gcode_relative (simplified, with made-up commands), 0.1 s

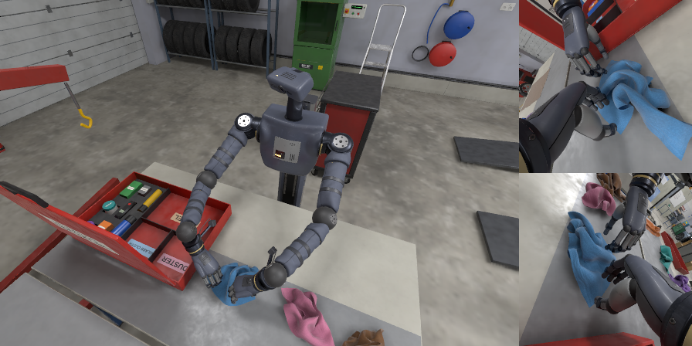R 672 -104 38, 5 -2 -100, 34 94 0, 40, tips 15 19 124, 21 74 126, 4 74 126, -12 75 122, -28 77 109. L 684 42 35, 5 1 -100, -24 97 0, 41, tips 15 -19 125, 21 -74 126, 4 -75 125, -12 -75 122, -28 -77 109. Base. Camera 1011 228 982, -69 -28 -67, -38 92 1

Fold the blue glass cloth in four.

T1 G91 G1 X0.0 Y0.0 Z0.0 A0.0 B0.0 C0.0 S40.0
T2 G91 G1 X0.1 Y0.2 Z-2.8 A0.1 B0.5 C0.0 S41.1
